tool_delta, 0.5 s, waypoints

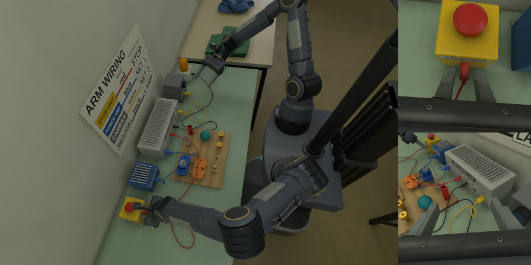R -48 779 784, -63 45 -63, -70 0 71, 80. L -296 931 187, -56 82 12, 22 0 98, 29. Base. Camera 982, -7 85 52, 100 8 0

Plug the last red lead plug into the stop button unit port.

R470490436485490510517 L498500435498501503520 B500500500
